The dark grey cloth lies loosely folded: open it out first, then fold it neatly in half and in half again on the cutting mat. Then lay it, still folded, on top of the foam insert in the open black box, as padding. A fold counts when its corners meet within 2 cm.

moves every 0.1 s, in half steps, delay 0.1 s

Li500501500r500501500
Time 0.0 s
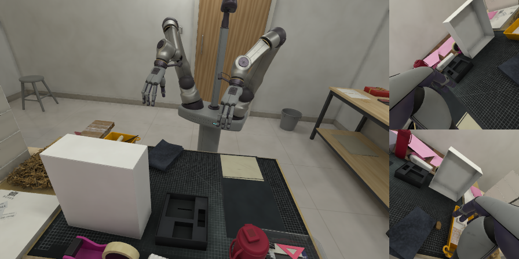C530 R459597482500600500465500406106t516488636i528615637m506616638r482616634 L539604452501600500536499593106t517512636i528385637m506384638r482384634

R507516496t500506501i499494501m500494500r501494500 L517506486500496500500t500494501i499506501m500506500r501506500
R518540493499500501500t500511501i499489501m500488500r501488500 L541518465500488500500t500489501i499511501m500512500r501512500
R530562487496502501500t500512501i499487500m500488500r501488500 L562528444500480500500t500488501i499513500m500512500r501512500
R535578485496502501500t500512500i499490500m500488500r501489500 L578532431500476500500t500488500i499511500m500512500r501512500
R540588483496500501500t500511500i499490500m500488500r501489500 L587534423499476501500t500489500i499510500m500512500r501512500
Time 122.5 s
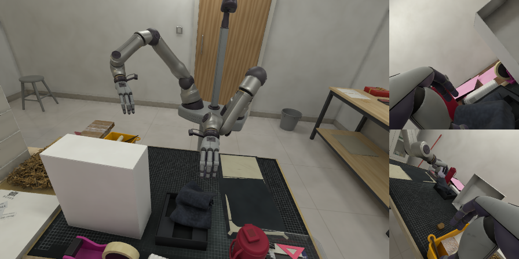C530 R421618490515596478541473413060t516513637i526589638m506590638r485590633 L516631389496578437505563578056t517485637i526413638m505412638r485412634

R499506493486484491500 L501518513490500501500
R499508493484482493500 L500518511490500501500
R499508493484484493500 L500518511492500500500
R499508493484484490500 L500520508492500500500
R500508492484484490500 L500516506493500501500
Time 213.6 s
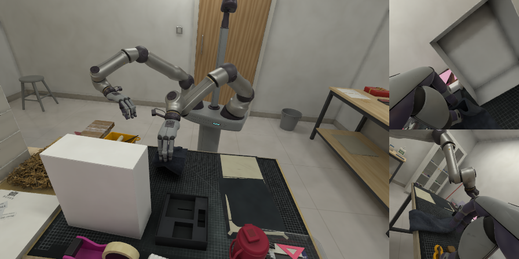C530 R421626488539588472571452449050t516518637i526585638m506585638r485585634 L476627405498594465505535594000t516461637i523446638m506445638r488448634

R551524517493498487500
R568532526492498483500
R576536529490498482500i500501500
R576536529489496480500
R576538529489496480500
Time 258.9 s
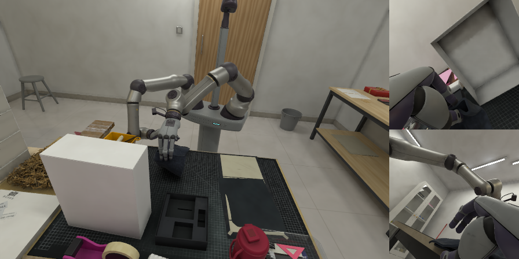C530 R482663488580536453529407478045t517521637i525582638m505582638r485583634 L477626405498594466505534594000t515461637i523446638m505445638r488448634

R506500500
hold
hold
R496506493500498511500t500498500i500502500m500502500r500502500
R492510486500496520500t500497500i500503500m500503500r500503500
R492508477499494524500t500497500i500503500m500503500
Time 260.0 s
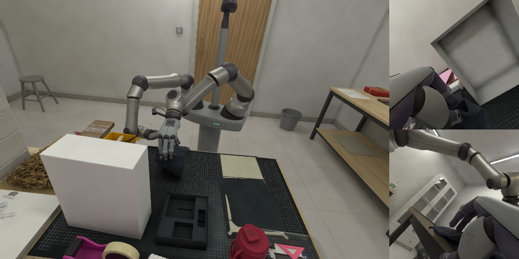C530 R481665481573553457550416481051t516518637i526585638m505586638r485586634 L477626405498594466505534594000t515461637i523446638m506445638r488448634

R500498497
hold
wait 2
R499500501t500506500i500495500m500495500r500495500
R497500503501498499500
R497502503t500506500m500495500r500495500
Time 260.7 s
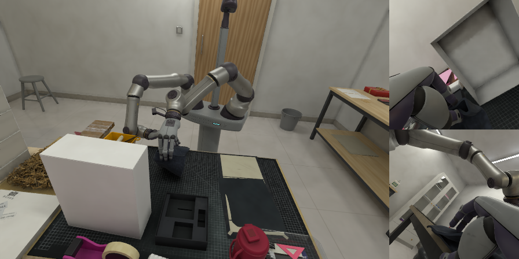C530 R481664480572554457552416481049t517519637i525584638m505585638r485585634 L477626405498594466505534594000t515461637i523446638m505445638r488448634

R497502503t500505500i500496500m500495500r501494500
R496500501t500505500i500496500m500495500
Rt500505500i500496500m500495500r501494500
R497498500t500505500i500496500m500495500r501494500
R499496501t500505500i500496500m500495500r501494500
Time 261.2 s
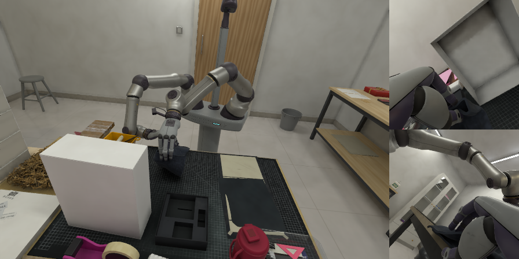C530 R480665480573554458551416481033t517527637i525577638m505576638r486576634 L477626405498594466505534594000t515461637i523446638m505445638r488448634

R499496501t500505500i500496500m500495500r501494500
R500496500t500505500i500496500m500495500r501494500
R499496501t500505500i500496500m500495500r501494500
R499494501t500505500i500496500m500495500r501494500
R499494501t500506500i500496500m500495500r501494500
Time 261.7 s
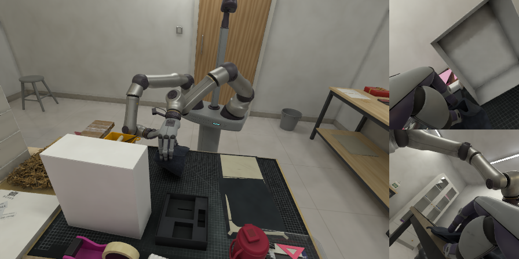C530 R480664481573554458551416481018t517535637i524571638m505568638r487566634 L477626405498594466505534594000t515461637i523446638m506445638r488448634

R500494500t499506500i500496500m500495500r501494500
R500492500t499506500i500496500m500495500r501494500
R501490501t500506499i500496500m500495500r501494500
R503490500t500506499i500495500m500494499r501494500
R501490499t500507499i500495500m500494499
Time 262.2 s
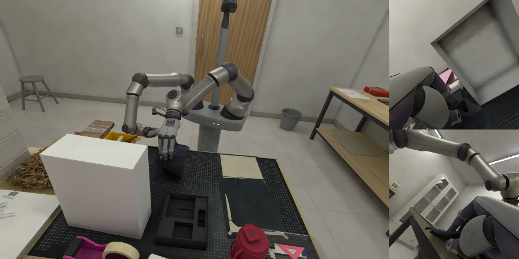C530 R480661481573554458551416481005t516542638i524565638m506562639r488557634 L477626405498594466505534594000t515461637i523446638m506445638r488448634

Rt500502499i499494500m500493499
R501496501i499493499m500493499
Ri499492499m500497499
R500498500i499492499
Ri499493499
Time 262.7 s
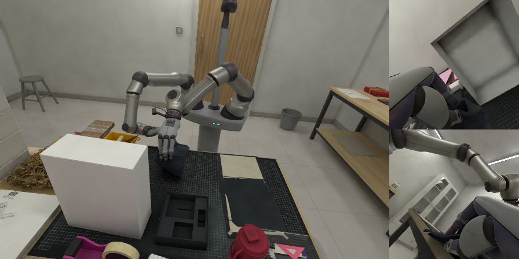C530 R480660481573554458551416481004t516539638i523560639m505557639r488553634 L477626405498594466505534594000t515461637i523446638m506445638r488448634

Rt501512497i500494498m500494498
Rt502520494i499491496m500492497
Rt503527490i499487494m500490495
hold
hold
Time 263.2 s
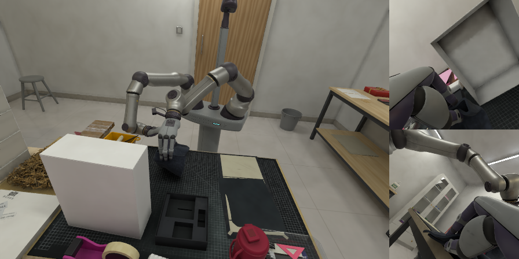C530 R480660481573554458551416481002t516539638i523558639m505556639r488553634 L477626405498594466505534594000t515461637i523446638m505445638r488448634

hold
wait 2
R500490503
R500482506499502501500
R501482510
R501486516
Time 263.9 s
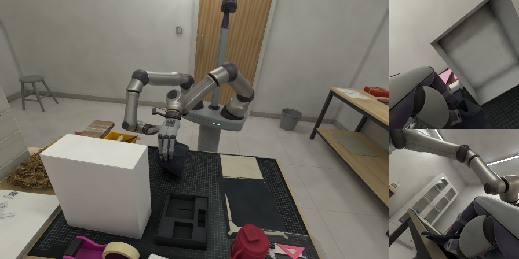C530 R480657482572554457552416481001t516540638i523558639m506556639r488553634 L477626405498594466505534594000t515461637i523446638m506445638r488448634

R501494518
R501502518
R501512516
R500520511
R499524504
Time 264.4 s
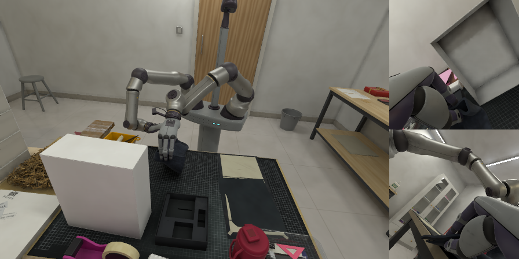C530 R480658486572554457552416481001t516540638i523558639m506556639r488553634 L477626405498594466505534594000t515461637i523446638m506445638r488448634

R500522500
hold
R500504500
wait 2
Rt502524491m500492496
R500502497501498499500t502514495i500496498m500500498r499508501
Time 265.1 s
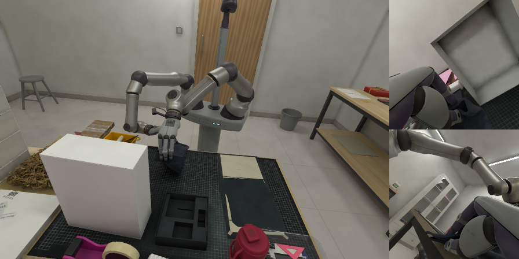C530 R480661486572554457552416481001t516540638i523558639m506556639r488553634 L477626405498594466505534594000t515461637i523446638m506445638r488448634

R500506500t501493499i501513500m500510499r498521501
R501508501500500500500t500479499i502520500m500523499r497533501
R500508503500502500500t500475500i502524500m500522500r498522500
R500508503503502497500t500482500i502517499m500515499r499508498
R500510506503504494500t500494499i501508499m500509499r500504498
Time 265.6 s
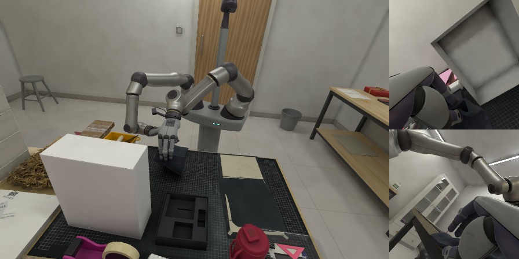C530 R480663486573554457551416481038t516523637i525578639m505577638r485583636 L477626405498594466505534594000t515461637i523446638m505445638r488448634

R501512507503504492500t500499500m500505500
R501512513501504490500
R503514517500504489500
R504516521500504486500
R506516525501504484500
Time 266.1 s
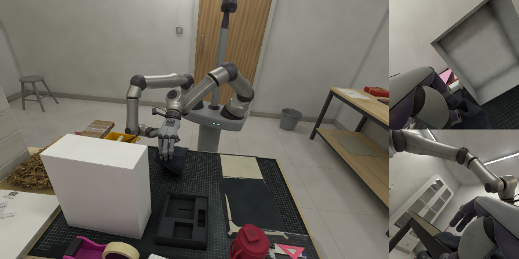C530 R481666489575549456543413478052t517517637i526586638m505586638r485586634 L477626405498594466505534594000t515461637i523446638m506445638r488448634

R508516525501504484500
R511514525501504484500
R513512521503504486500
R511508514504504487500
R508504506
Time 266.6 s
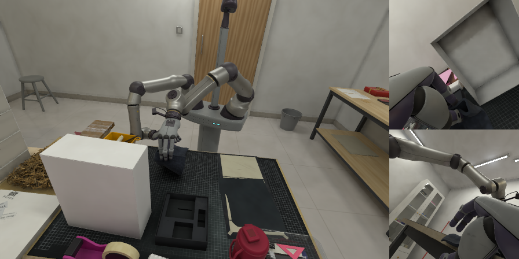C530 R483669496580538453529408475052t517517637i526586638m506586638r485586634 L477626405498594466505534594000t515461637i523446638m505445638r488448634

R504500501
R501500499500500500500
hold
hold
hold
R476480510503500508500
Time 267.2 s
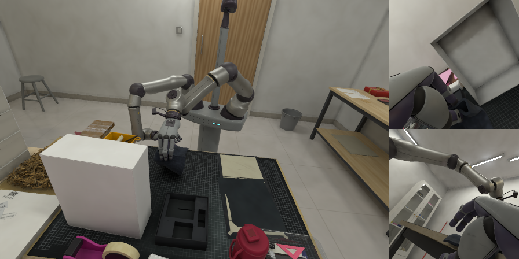C530 R485670496580536453526407473052t517517637i526586638m506586638r485586634 L477626405498594466505534594000t515461637i523446638m505445638r488448634

R449458517507498516500
R429442522508498520500
R421438522508498523500 L499498504
R414438518508498523500 L500486531
R409440511508498523500 L500476559499498499500
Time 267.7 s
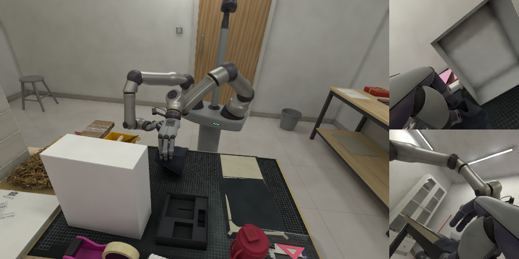C530 R470659501575550456539414469052t517517637i526586638m505586638r485586634 L477626405498594466505534594000t515461637i523446638m506445638r488448634

R409446503511500525500 L500474579
R408450495514502526500 L501480586497498497500
R407454488513504524500 L501488589490500496500
R405456487511504523500 L500502593486502494500
R411460487510504521500 L501516592484502493500
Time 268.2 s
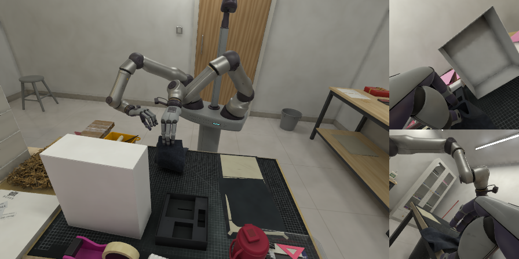C530 R444646501560570462557429460052t517517637i526586638m505586638r485586634 L477621426499592461505538592000t515461637i523446638m505445639r488448634

R422464487510504518500 L501526589483502494500
R436470490508502514500 L500538585482502493500
R449476491506502511500 L500548582480500491500
R472488494503502508500 L500556576480500491500
L501560575476500490500
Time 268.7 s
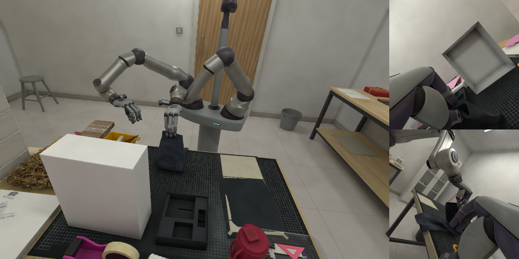C530 R424637499547582467566442452052t517517637i526586638m505586638r485586634 L477628449504584446509554584000t515461637i523446638m505445639r488448634

L500564571475500489500
R500502500 L498566569475502489500
L501562564477502489500
L501556558482500490500
L503546545486500491500
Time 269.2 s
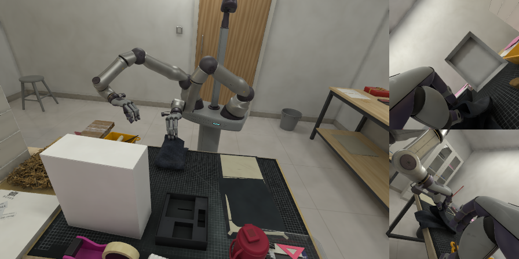C530 R422636498546583467567444452052t517517637i526586638m506586638r485586634 L477644468510569428516570570000t516461637i523446638m505445639r488448634

L503534534489502494500
L501520518493502496500
hold
L500500500
hold
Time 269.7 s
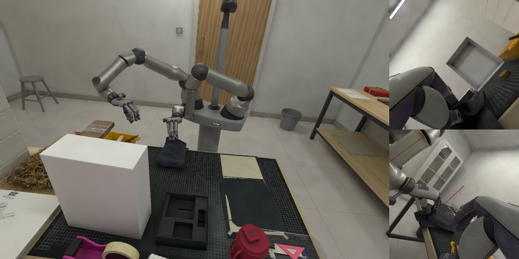C530 R422636498546583467567444452052t517517637i526586638m506586638r485586634 L478651475512562422520575563000t516461637i523446638m505445639r488448634

hold
L500508506
L499516513497498500500
L499518516496498499500
L499518516496500499500
L499518516497500500500
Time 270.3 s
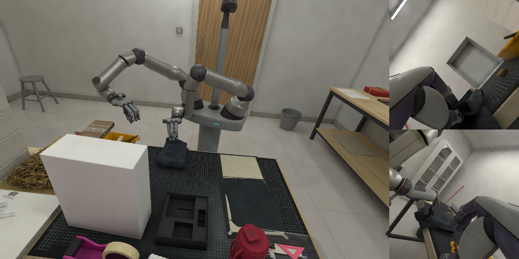C530 R422636498546583467567444452052t517517637i526586638m506586638r485586634 L478654477513561421520576562000t516461637i523446638m506445639r488448634

L499516513497500500500
L500510508497500500500
hold
hold
hold
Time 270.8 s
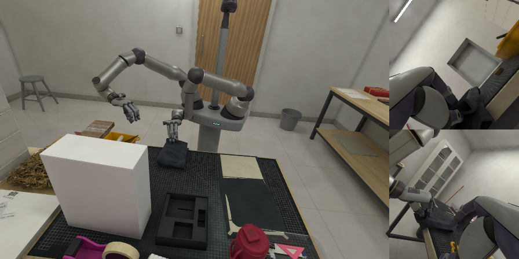C530 R422636498546583467567444452052t517517637i526586638m506586638r485586634 L478657480513559420520577560000t516461637i523446638m505445639r488448634

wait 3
L503502503500496500500
L504506507500492500500
L506508509499490499500
L504506507499490499500
hold
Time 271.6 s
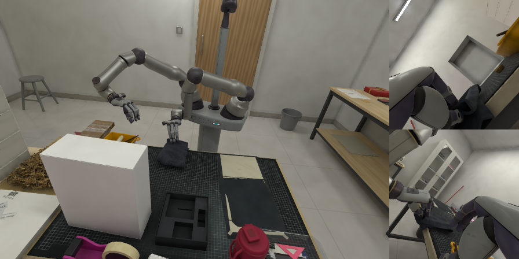C530 R422636498546583467567444452052t517517637i526586638m506586638r485586634 L479658481517558421518577561000t516461637i523446638m505445639r488448634

L501500501
hold
hold
L500500497499500501500t505462482i498523489m500512493r500499500
L500502497t504476491i499509496m500501497r499490502
